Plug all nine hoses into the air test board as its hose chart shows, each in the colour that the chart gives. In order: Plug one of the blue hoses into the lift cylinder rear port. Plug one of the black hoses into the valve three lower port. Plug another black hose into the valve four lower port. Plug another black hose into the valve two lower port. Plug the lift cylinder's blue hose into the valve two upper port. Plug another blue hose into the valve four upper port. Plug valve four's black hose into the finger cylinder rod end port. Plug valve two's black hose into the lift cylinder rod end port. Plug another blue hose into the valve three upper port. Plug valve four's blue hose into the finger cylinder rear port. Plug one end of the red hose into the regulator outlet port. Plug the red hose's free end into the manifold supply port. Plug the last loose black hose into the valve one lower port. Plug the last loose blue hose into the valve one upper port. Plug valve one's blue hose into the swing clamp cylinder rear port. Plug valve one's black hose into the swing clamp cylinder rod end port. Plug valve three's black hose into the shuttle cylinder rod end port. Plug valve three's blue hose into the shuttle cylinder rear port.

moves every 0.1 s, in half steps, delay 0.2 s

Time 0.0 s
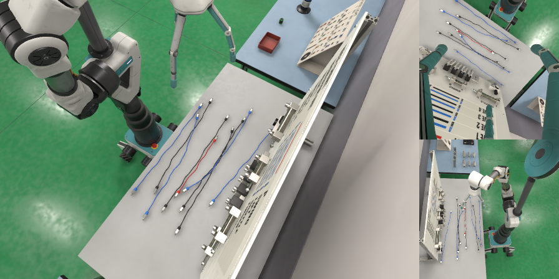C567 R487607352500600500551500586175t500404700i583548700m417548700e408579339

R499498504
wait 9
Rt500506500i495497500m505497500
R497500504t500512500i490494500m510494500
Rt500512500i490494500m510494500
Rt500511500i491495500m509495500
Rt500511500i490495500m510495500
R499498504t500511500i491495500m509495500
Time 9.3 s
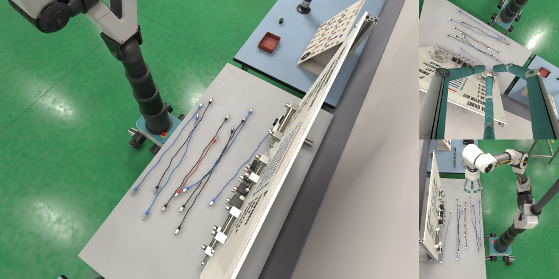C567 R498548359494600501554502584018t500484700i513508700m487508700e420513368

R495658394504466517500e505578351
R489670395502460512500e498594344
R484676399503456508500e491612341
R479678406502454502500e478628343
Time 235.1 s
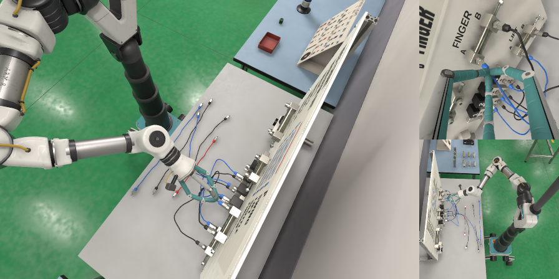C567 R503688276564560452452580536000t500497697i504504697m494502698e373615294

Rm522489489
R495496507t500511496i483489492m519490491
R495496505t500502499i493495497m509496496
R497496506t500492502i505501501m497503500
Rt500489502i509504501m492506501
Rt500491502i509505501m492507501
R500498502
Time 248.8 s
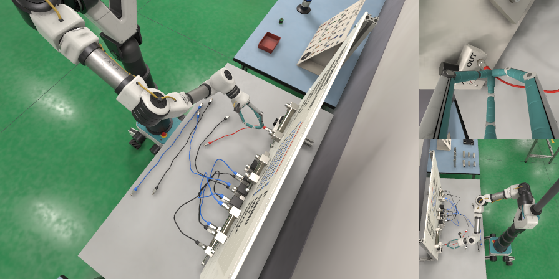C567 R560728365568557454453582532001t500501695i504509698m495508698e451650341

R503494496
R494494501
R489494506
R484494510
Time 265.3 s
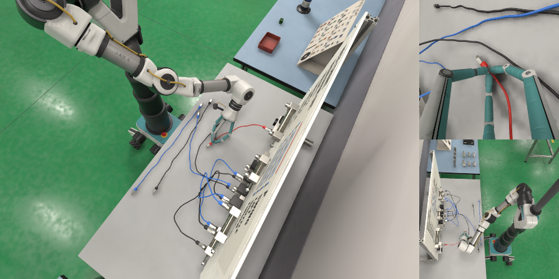C567 R505756357456574449548567556004t500491699i508503699m492504699e453667380

Ri501503501
Rm500503501
Rt500504500i495500500m504500500
hold
Rt500505500i495499500m504499500
Rt500506500i494499500m505499500
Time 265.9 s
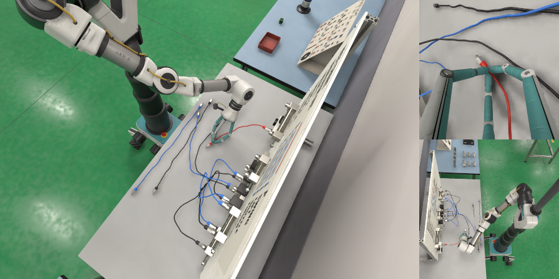C567 R505756357457574448548567556003t500492700i507502700m493502699e453666381

Rt500507499i498501500
Rt500504499m506499500
Rm503500499
Rt500512495i488495495m511495495
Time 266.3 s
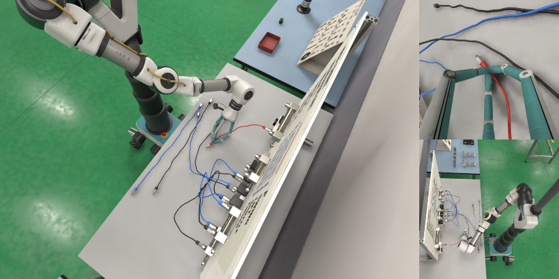C567 R505756357457574448548567556002t500493701i507502700m493502700e453666381

Rt500519492i479490491m520491491
Rt500525489i472486486m527486486
Rt500523490
hold
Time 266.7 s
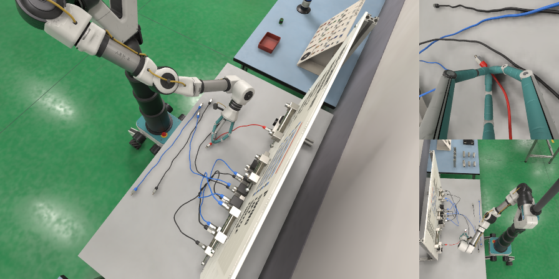C567 R505756357457574448548567556000t500495700i506502700m494502700e453666381

hold
R498498502t500519492i476488489m522488489
R498496502t500508495i489495494m510495494
R498488502t500494499i503503499m497503499
R498482502t500489500i508505500m492506500
R498482502t500488501i508506500m491506501
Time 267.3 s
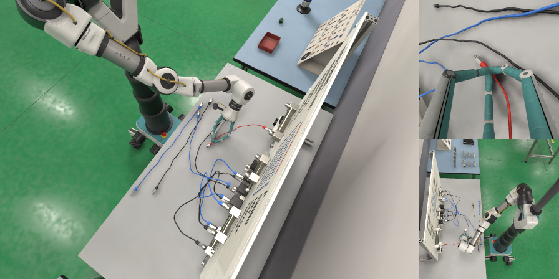C567 R505756357457574448548567556000t500495699i506502700m495502699e453667381

Rt500494501i506504501
Rt500499500i502501500m498501500
hold
Rt500501500i499500500
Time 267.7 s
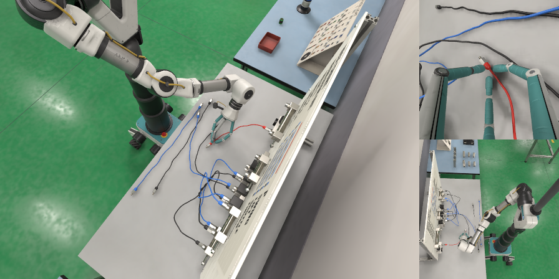C567 R505754357457574449548567556020t500484699i514508699m486508699e452667378

Ri499500500m501500500
R500500502500502502500
R502504502497506504500
R502506502495506503500
R502506502
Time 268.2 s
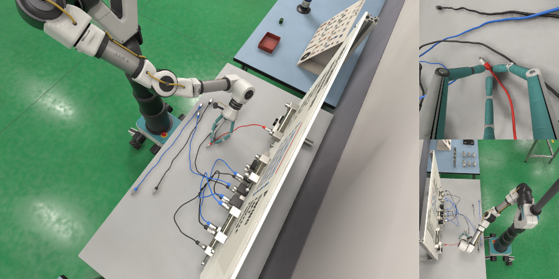C567 R504754357456574449548568556018t500485699i513508699m487508699e452667379

R500504500
R498504500
R498504500t500505500i496498500m503498500
R498504502
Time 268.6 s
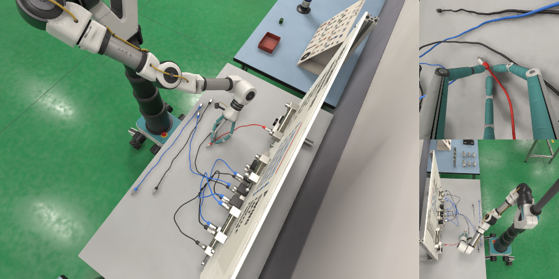C567 R505755357454572448548569554018t500485699i513508699m487508699e456664385

R498504502500502500500t500505500i496499501m503499501
Rt500501500i500501500m500501500
R498502502t500506498i493498498m507498498
Rt500510497i489495496m512495496
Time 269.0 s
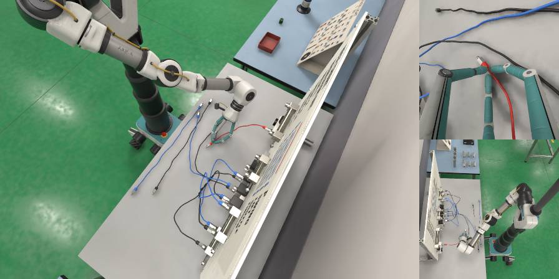C567 R505756357453572449548569553007t500490699i509504699m490504699e456663387

Rt500510497i488495496m512495496
Rt500509497i488494496m511495496
Rt500511496i487493495m513494495
Rt500512495i485493494m514493494
Rt500513495i484492493m516492494
Rt500514495i483491493m517491493
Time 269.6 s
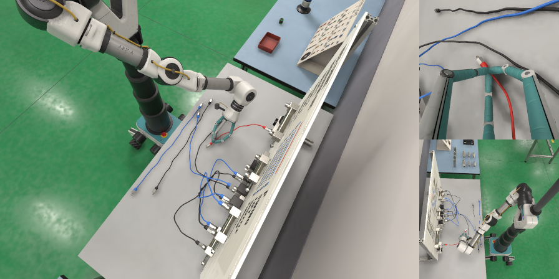C567 R505756357453572449549569553000t500493699i506502698m493503698e457663388

Rt500515494i482490491m518491492
Rt500516493i480490490m519490491
Rt500517493i479489490m521489490
hold
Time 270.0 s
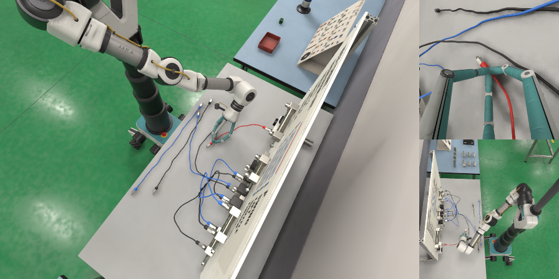C567 R505756357453572449549569553000t500494698i505502698m494502698e457663388

hold
R498494502500498500500
R498490502500494500500
R499482504498486500500
R499476504498478500500
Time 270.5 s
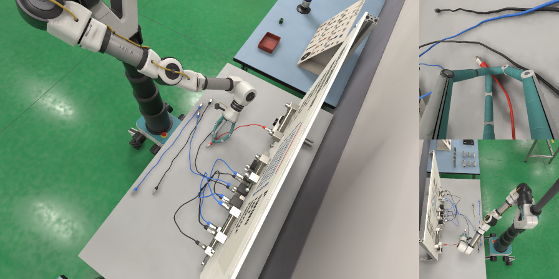C567 R505756357453572449548569553000t500494698i505502698m494503698e457663388

R501474506498466500500
R501476508498458500500e459530435
R503476508498454500500
R503476507496452499500
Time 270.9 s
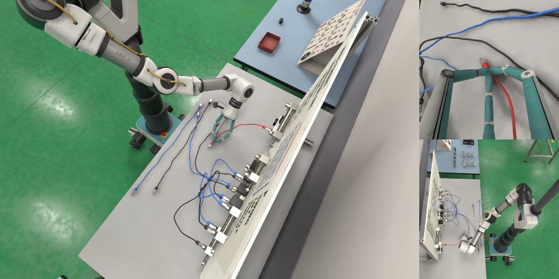C567 R506753357459572444542570558000t500495698i505503698m494503698e452668380

R506476503496450499500
R508476499496450499500
R511474495496450499500
R511474494498452500500
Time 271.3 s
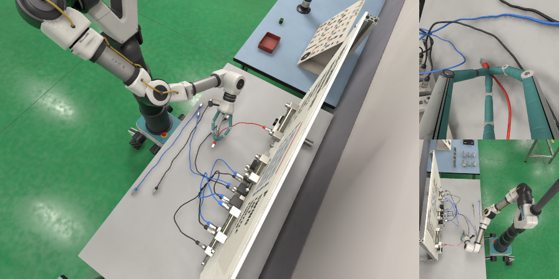C567 R508750357477571434526570566000t500495698i505503698m494503698e445672369

R513474492498452500500
R513474492496452499500
R514474490496450501500
R514474490496450499500
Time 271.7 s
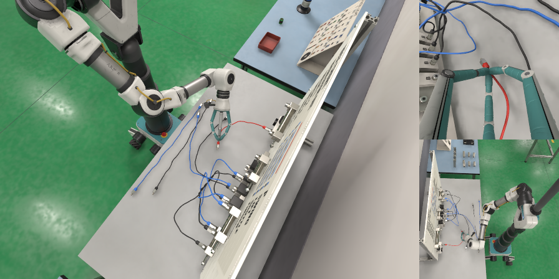C567 R511746356497570429507571570000t500495698i505503698m494503698e440672359

R514474488496450499500
R514476490498450500500
R516474484498452500500
R521474479498452500500e479458422
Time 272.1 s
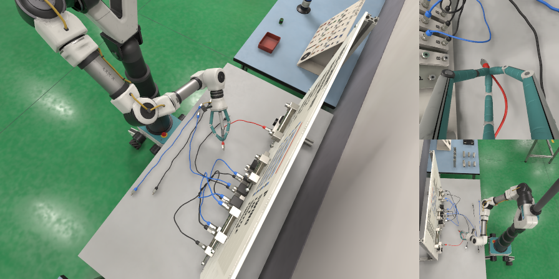C567 R515742354517569430487573568000t500496698i505503698m494502698e435670347

R527476469498452500500
R534478462496452499500
R537478457498452500500
R539476455498452500500
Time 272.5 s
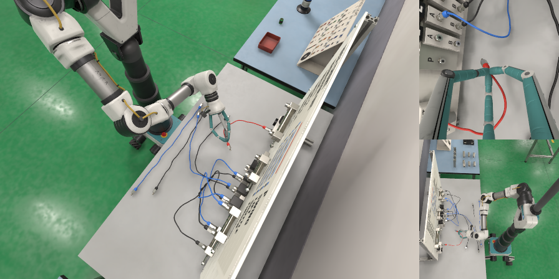C567 R519738351536568436469573561000t500496698i505503698m494502698e432664335

R539476455498452500500
R539478455498452500500
R539478455498452500500
R537478457498454498500
